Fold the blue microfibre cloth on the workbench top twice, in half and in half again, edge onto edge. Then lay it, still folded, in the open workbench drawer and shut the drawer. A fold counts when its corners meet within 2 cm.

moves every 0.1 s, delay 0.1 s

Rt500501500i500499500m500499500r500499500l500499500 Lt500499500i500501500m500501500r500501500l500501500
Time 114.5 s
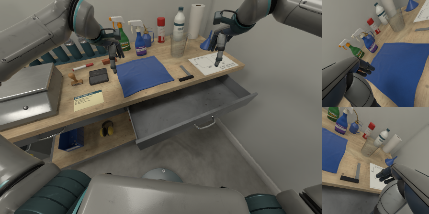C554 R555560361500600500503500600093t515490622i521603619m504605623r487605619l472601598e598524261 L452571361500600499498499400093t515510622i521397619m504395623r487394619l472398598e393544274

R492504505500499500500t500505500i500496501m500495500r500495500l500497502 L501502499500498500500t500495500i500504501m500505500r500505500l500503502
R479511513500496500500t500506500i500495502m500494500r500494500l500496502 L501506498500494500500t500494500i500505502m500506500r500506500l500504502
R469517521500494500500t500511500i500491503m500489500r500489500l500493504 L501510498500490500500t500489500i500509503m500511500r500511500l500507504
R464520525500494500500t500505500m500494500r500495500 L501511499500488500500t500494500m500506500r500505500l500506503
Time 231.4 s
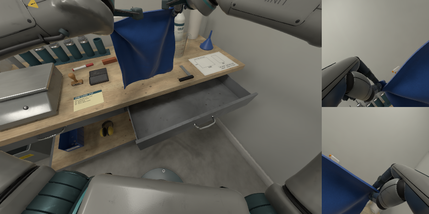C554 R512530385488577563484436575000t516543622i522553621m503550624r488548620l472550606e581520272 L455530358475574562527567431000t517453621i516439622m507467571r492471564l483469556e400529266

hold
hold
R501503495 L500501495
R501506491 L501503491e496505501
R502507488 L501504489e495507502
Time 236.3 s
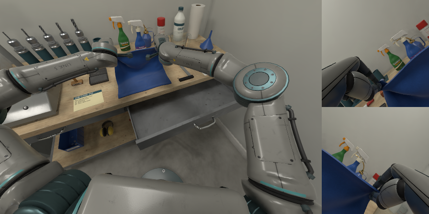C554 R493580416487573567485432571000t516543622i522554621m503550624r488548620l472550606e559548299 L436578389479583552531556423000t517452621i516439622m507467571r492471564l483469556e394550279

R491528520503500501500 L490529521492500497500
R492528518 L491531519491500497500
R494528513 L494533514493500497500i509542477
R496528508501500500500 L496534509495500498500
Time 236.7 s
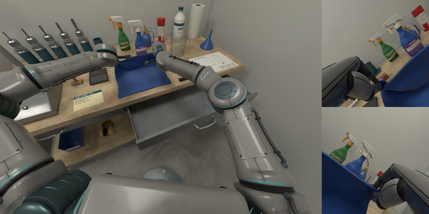C554 R489592424486571569486429569000t516543622i522554621m502550624r488548620l472550606e549561303 L432591398483589542533545417000t517452621i516439622m507467571r492471564l483469556e397551284

R498526504 L498532504e501511506
R499521501m503484491 L500527501t505462472i508541478
R500512500t504529482i498486494m502493495r499507501l498506501 L500515500t503475483i506530487m500500502r500500502l500499504
Rt501502495i500507501m501511499r499519502l498515502 L500505499t499504497i501506498m500500507r500501506l500500505
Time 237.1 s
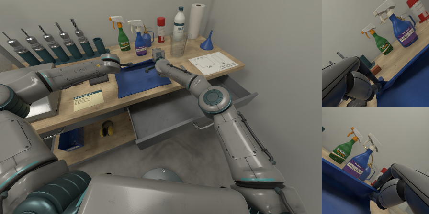C554 R488603426486570570486429569000t516543622i522554621m503551624r488548620l472550606e544570303 L431604399484591539534542416000t517452621i516439622m507466571r492471564l483469556e398555287

Rt499479500i500518502m501524500r500523500l499523502 Lt498525501i499488501m500498513r499499509l500500511
Rt500474501i501517502m501520499r500520499l501520500 Lt497528501i499485501l499499511
Rt500475501i501518501m501514499r501511498 Lt497528501i499482501r499499505
Rt500489500i500508500m500506499r501506499l502507499 Lt499511500i500492500m500499504r500499503
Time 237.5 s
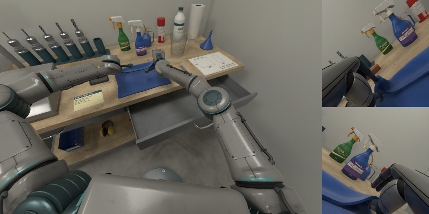C554 R489603426486570570486429569031t515525622i521570623m504572624r487572620l471573608e544571304 L431605399484591539534542416013t515475622i515428623m507465583r491471574l482469567e398555287

Rt500498499i500503500 Lt500502500i500499500r500499502
Rt500502500m500501500 Lt500497500r500499502l501499502
Ri500499500 Lr500499502
Lr500499501
hold
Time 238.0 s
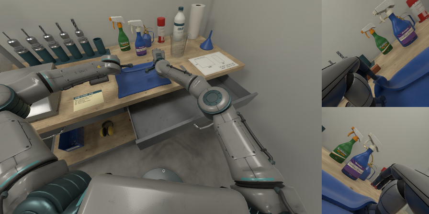C554 R489603426486570570486429569040t515520622i521575623m504575623r488575619l472577607e544571304 L431605399484591539534542416021t515481622i515425623m507464586r492469578l482468570e398555287

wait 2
R505492487497500499500 L504487491
R510483474493500499500e537461498 L508474482499500499500
R513477470489500498500e533456493 L509470477496500498500
R511479472486500497500 L508476477492500497500
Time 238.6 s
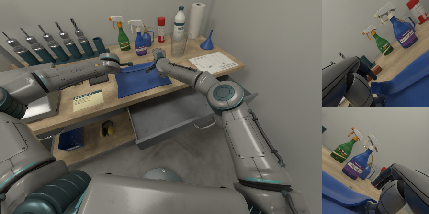C554 R491599419487575565485434573040t515520622i521575623m504575623r488575619l472577607e555559302 L433598394485591538534541415021t515480621i515425623m507464586r492469578l482468570e396553284

R509481476483500496500 L506480477489500496500
R509481478482500496500 L506481477488499496500
R509479478483500497500 L506482477488499496500
R508481479485500497500 L507484479489500496500
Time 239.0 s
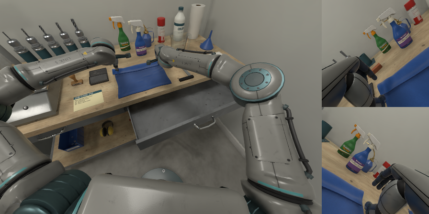C554 R495592410491587549482450585040t515520622i521575623m504575623r488576619l472577607e558546298 L436590385490596526537528411021t515480621i515425623m507464586r492469578l482468570e395550280

R504489487491500498500 L504490487493500498500
R501497496
hold
hold
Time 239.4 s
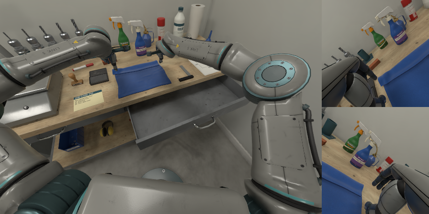C554 R497587404493593537481463591040t515520622i521575623m504575623r488576619l472577607e560541296 L438586379493598516538518409021t515480621i515425623m507464586r492469578l482468570e395547279

hold
Lt500503501i500496500m499498504r500500501
Lt500512502i501486499m498488519r499497513l500499505
Lt500522502i504477498m497460535r497479534l496488523
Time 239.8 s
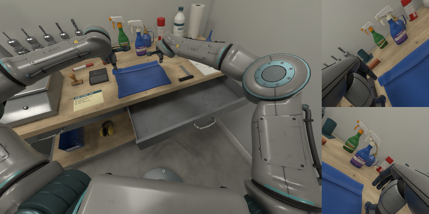C554 R497587404493593536481463591040t515520622i521575623m504575623r488576619l472577607e560541296 L438586379493598516538518409021t515481622i515424623m507464587r492469578l482468570e395547279

Lt500525500i504477496m496439532r495448542l491462534
Lt501519499i505484497m499448519r496434529l490439525
Lm501468504r499447510l492444508
Lm501485499r501473498l498468496
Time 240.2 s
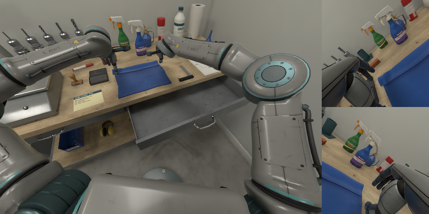C554 R497587404493593536481463591040t515520622i521575623m504575623r488576619l472577607e560541296 L438586379493598516538518409086t515506623i519399620m503410624r487425622l473436605e395547279

Lr501488497l501488495
R501501498499500500500t500505500i500496500m500494500r500495500l500494500 L501501498t500495499i500505501m500504499r500501498l501504502
R504504491495500499500 L503504490498500499500t500489499i500511503m500510499r500509499l501504502
R507506483492500499500i500496500r500495500l500496500 L505507481496499498500i500509503m500511500l500505502
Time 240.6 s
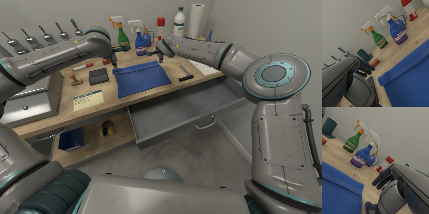C554 R498587403493593536481464591038t515521622i521574623m504574623r488575619l473576607e560541296 L438586379493598516538518409093t515509622i521398619m504397623r488396620l472403601e395547279

R509508478490500498500t500503500i500496500m500497500r500497500l500498500 L506509475496499498500t499488500m500512500r500510499l500509503e493505493
R510508477489500498500t501509498i500495500m500497499 L507510474496500498500t499488500i500512501m500512500r500510500l500509503e492506492
R509509478489500498500t500502500i500498500m500499500 L507510475495500498500t500489500i500511501m500512500r500511500l500505502e493505493
R509509479490500498500t501512497i500494499m500496499 L507509476495500498500t500492500i500512501m500512500r500512500l500506502
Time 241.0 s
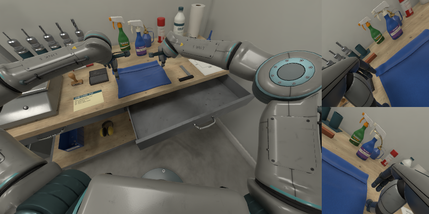C554 R501591395496597523481477595026t515527622i521569623m504568623r488569619l472571607e564538294 L441590369496599511539512409069t515494622i521408622m504412623r488410619l472413605e392549276

R510509479489500498500t499497501i500501500m500501500 L507510476495500499500t500494500i500514500m500512500r500511500l500508502
R509509479489500498500i500501500m500501500 L507510476495500499500t500495500i500513500m500512500r500512500l501510502
R509509479490500498500 L507509477495500498500t500494500m500505500r500511500l501511501
R508508482491500498500 L506508480496499498500t500493500i500506500m500505500r500506500l500505501
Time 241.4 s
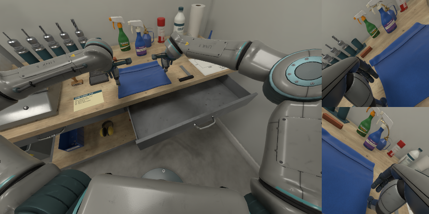C554 R506595385499600508480492598022t515530621i521567623m504567623r488569619l472571607e569537292 L444594358499600504539504408043t515485622i521426623m504427623r488424620l472422607e390551273

R505504489 L504505487497499499500t500492500r500503500l500505500
Lt500492500l500502500
R500500500499500500500 Lt500497499i500504499m500502499
Lt501485495i500510498m500505498
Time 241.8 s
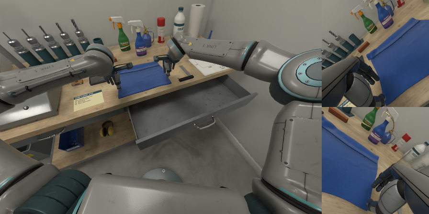C554 R508597379501600500480500598026t515527622i521568623m504568623r488569619l472571607e571536291 L446596352500600500540500408028t515475622i521432623m504432623r488431620l473430608e389551271

Lt500495499i500502500m500501500
Lt501487496i500505499m500503499
Lt499506502i500494501m500497501
hold
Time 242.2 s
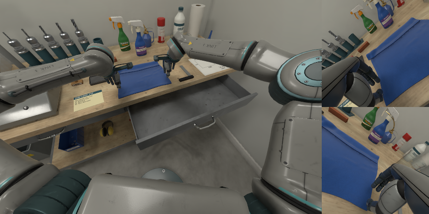C554 R508597379500600499480501598026t515527622i521568623m504568623r488569619l472571607e571536291 L446596353500600500540500408016t516467620i521437622m504434622r488431620l473430608e389551271

R500503500 L500503500t499508503i500494501
R499514501 L500514501
R498525502 L501525503
R498529503 L501529504
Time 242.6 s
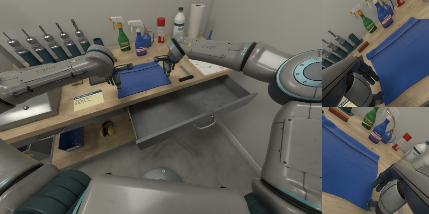C554 R508601380500600499480501598026t515527622i521568623m504568623r488569619l472571607e570538293 L446600353500600500540500408026t515473622i521432623m504432623r488431620l473430608e389552272

R498527503 L502526503
R499521501 L501521501
R499516500 L501516501
R499510500 L500510500
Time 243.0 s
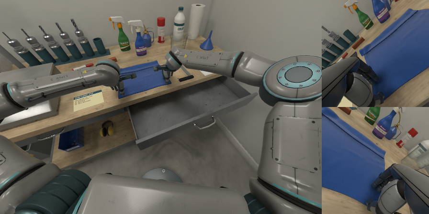C554 R507610380501600499480501598026t515527622i521568623m504568623r488569619l472571607e570541294 L447610354500600500540500408026t515473622i521432623m504432623r488431620l473430608e389553273

L500506501
R500507500 L500505501
R500506500t501504500i500497500m500496500r500495500l500494500 Lt500495500i500505500m500504500r500506500l500505500
R500505500499499500500
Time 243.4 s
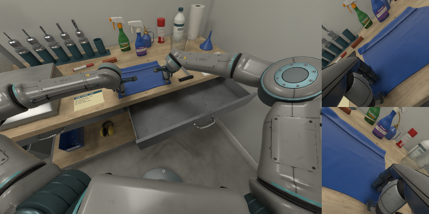C554 R507611381500600500480500598025t514527622i521568623m504568622r488569619l472571607e569542296 L447612354500600501540501408025t514473622i521432623m504432623r488431620l473430608e389554275

Rt501504500r500495500l500494500 Li500506499m500504500r500506500l500505500
Rt500504500i500496500m500496500r500495500l500496500 Lt501495500i500506499m500504500r500506500l500505500
R500504501r500495500l500496500 Li500505499m500504500r500506500l500505500
Rt500504500i500496499m500496500r500495500l500496500 Lt501496500i500503499m500504500r500506500l500505500
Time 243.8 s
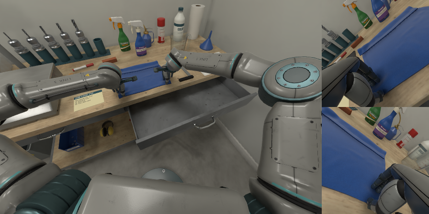C554 R507611381500600500479500598019t515530622i521565623m504564622r488563619l472564608e570542295 L447612354500600501540501408016t514469622i521438623m504436622r488438620l472436608e389554275

Rt500504500i500495499m500496500r500495500 L499503501t500496500i500502500m500504501r500506500l500505500
Rt500504500r500495500l500497500 Lt500496500m500504500r500506500l500505500
R500504500t500504500i500499500m500496501r500495500l500497500 Lt500495500i500501500m500504500r500506500l500505499
Rt500504500m500496501r500495500l500497500 L500504501t500495500i500502500m500505500r500506500l500505499
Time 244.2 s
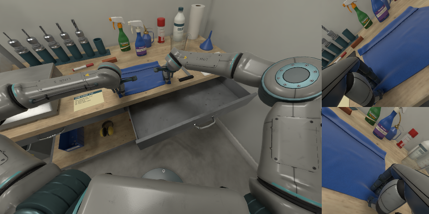C554 R507611381500600500479500598010t515534622i521560622m504559622r488556620l472560608e570542295 L447612354500600500540500408010t515465622i521440622m504441623r488447620l472443608e389554274

Rt500505500i500499500m500496500r500495500l500497500 Lt500494500i500505499m500505500r500505499l500505499
R500504501t500505500m500495500r500495500l500496500 Lt500495499m500505500l500501500
Rt500506500i500503501m500494500r500495500l500496499 L499504501t501498499i500505499m500506500
Rt500507500l500495499 L499504501i500505499m500506500l500503499
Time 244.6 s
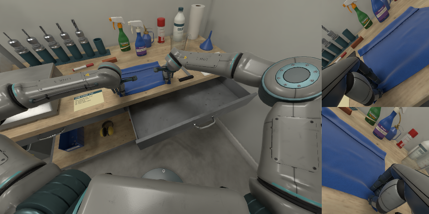C554 R507611381500600500479500598006t515537623i521560622m504556623r488551620l472556607e570542295 L447612354500600501540500408005t514464623i521441622m504445623r488452619l472447607e389554275

Rt500503499i500501500m500497499r500499500 Lm500506500
Rt502520491i500488497m500494496r500502500l500499500 Li500505499
Rt505535480i499479493m501489494 L500503500i499505499
R500503500t508543470i499474489m501485492 Li499505499
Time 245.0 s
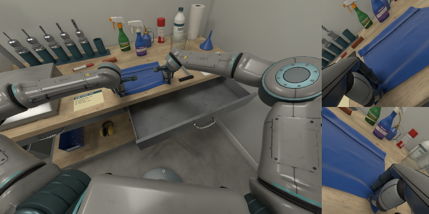C554 R507611381500600500479500598002t515539623i521560622m504554624r488548620l472552607e570542295 L447611355500600501540501408004t515466623i522443622m503450624r488453619l472450606e389554275

R501503500 L500504500i500505499
Lt501487496i500504499m501504498
Rr500499500 Lt503471487i499513495m501509495
Rm499484492l500499500 Lt507457474i498521490m502513492
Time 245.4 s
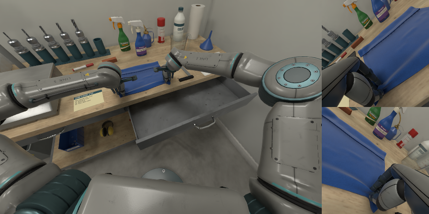C554 R507611381500600500479500598000t516543621i521556621m506554623r488550620l472552607e570542295 L447611354500600501540501408003t515466623i522445621m504451624r488453619l472450606e389554275

Lt508455470i498523488m502514491
R500504501 L499503500t507457471i498522489
hold
Ri499476490
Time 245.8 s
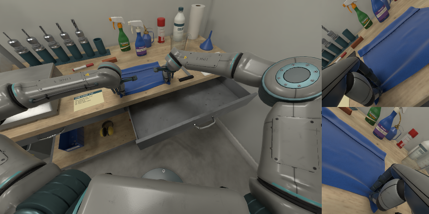C554 R507611381500600500479500598000t515543621i521557621m504552623r488549620l472551607e570542295 L447611354500600501540500408000t516462622i521447621m504451624r488453619l472450606e389554275

Li498523489
R500501501t507540471r500499500l501499500 L499501501t507458471m501516491
R499488504502500500500i499476489m502485492 L498488504502499501500
R498473508505500501500 L497473508505499502500t507457471i498524488
R497463509507501501500t508541471 L496463509506500503500
R496460509508501501500m502486493r500499500 L496460508506500503500
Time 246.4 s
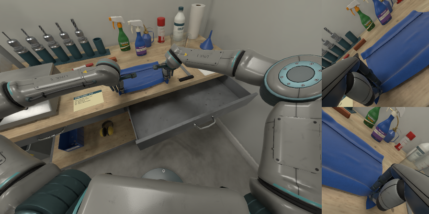C554 R506605382500600503479497598000t515543621i521557622m503551623r488548620l473550606e570540293 L446606356499600504541504409000t516461622i521447621m504450624r488453619l472450606e390552273

R495459510508500502500 L496459510507500503500
R495460512508499502500m502486493 L495461512507500504500e503493499
R496463514509500502500 L495463514509500504500
R495463515511500502500m501485492 L495463515511500505500
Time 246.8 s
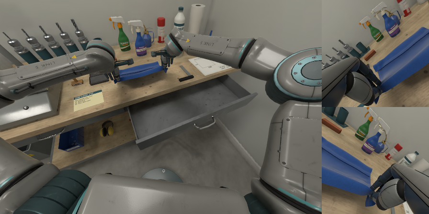C554 R504588387497599515480485597000t516544621i522557622m504551623r488547620l473550606e569536291 L444588361494599514540515410000t516461622i521446621m504450624r488453619l472450606e391548272

R495464517513500502500 L495463517512500505500
R495465519514500503500 L495465518512500505500
R495466519513500503500 L495466519512500505500
R495467519513500503500 L495467520512499505500
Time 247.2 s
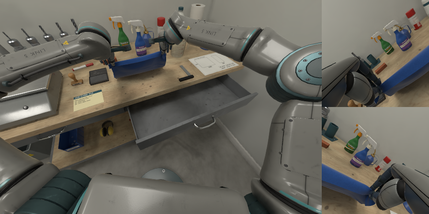C554 R502571395494595532481467593000t516544621i522557622m505551623r488547620l473550606e566533290 L441572368487595530538532414000t516461622i521446621m504450624r488453619l472450606e393544273

R495466520514500503500 L495466520513500505500e505496505
R495466520514500503500 L495466519513500506500e504498505
R496466519513500502500 L495466518513500505500
R497467519512500502500 L497466518512500505500
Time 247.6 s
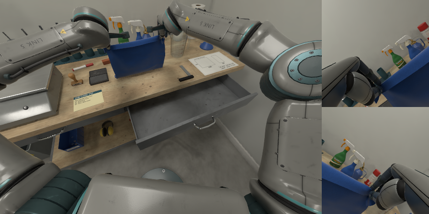C554 R499556404490586550482449584000t516545621i522558622m505551623r488547620l473550606e562533291 L439557378479586546535550421000t516460622i521446621m504450624r488453619l472450606e395542274

R499467518512500503500 L499466517511500505500
R501468517511500503500 L500468516510500504500
R501473514508500502500 L500473513508500503500
R500480510506500501500 L500480510506500502500
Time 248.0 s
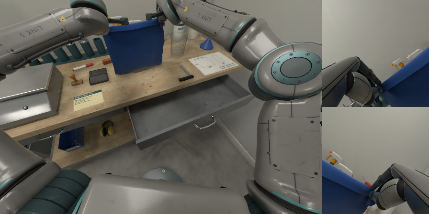C554 R498542412487576563484435575000t516545621i522558622m505551624r488547620l473550606e557534292 L438542385473576559531564430000t516460622i521446621m504450624r488453619l472450606e399538276

R500489506 L500490505504500501500
R500496502502500500500 L500497502
hold
hold
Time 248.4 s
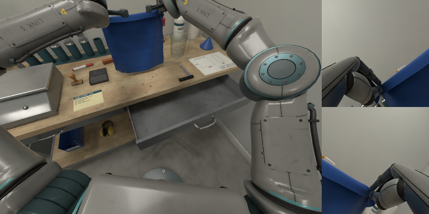C554 R498536415486573567485431571000t516545621i522558622m505551624r488547620l473550606e555536293 L438537388472572563530569434000t516460622i521446621m504449624r488453619l472450606e400536277

hold
hold
hold
hold
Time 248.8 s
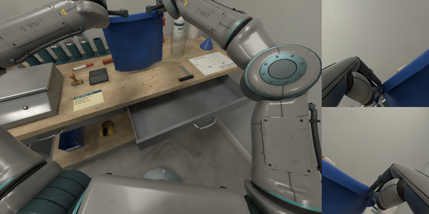C554 R498536415486572567485431571000t516545621i522558622m505551624r488547620l473550606e555536293 L438537388472572563530569434000t516460622i521446621m504449624r488453619l472450606e400536277

hold
hold
hold
hold
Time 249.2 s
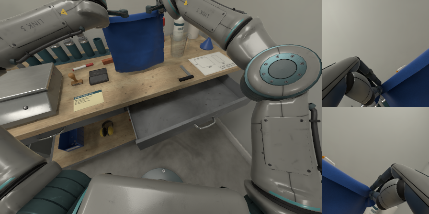C554 R498536415486572567485431571000t516545621i522558622m505551624r488547620l473550606e555536293 L438537388472572563530569434000t516460622i521446621m504449624r488453619l472450606e400536277

hold
hold
hold
hold
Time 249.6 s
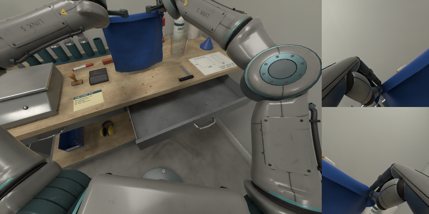C554 R498536415486572567485431571000t516545621i522558622m505551624r488547620l473550606e555536293 L438537388472572563530569434000t516460622i521446621m504449624r488453619l472450606e400536277

hold
hold
hold
hold
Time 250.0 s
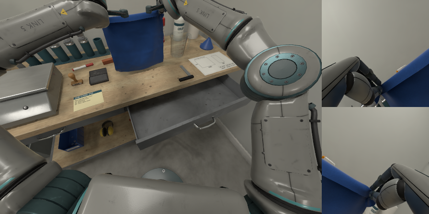C554 R498536415486572567485431571000t516545621i522558622m505551624r488547620l473550606e555536293 L438537388472572563530569434000t516460622i521446621m504449624r488453619l472450606e400536277

hold
hold
hold
hold
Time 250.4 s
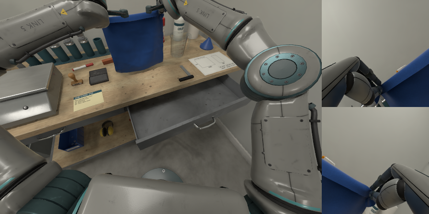C554 R498536415486572567485431571000t516545621i522558622m505551624r488547620l473550606e555536293 L438537388472572563530569434000t516460622i521446621m504449624r488453619l472450606e400536277

hold
hold
hold
hold
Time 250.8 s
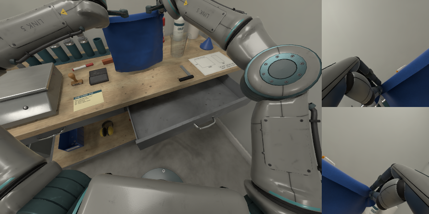C554 R498536415486572567485431571000t516545621i522558622m505551624r488547620l473550606e555536293 L438537388472572563530569434000t516460622i521446621m504449624r488453619l472450606e400536277

hold
hold
hold
hold
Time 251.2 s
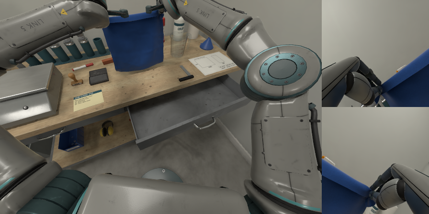C554 R498536415486572567485431571000t516545621i522558622m505551624r488547620l473550606e555536293 L438537388472572563530569434000t516460622i521446621m504449624r488453619l472450606e400536277

hold
hold
hold
hold
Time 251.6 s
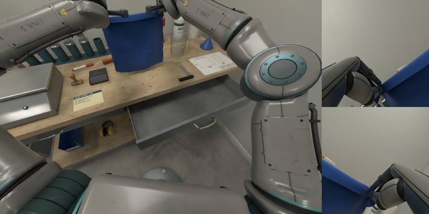C554 R498536415486572567485431571000t516545621i522558622m505551624r488547620l473550606e555536293 L438537388472572563530569434000t516460622i521446621m504449624r488453619l472450606e400536277

hold
hold
R499509504501500500500 L499509503501500501500
R499518505 L498518504
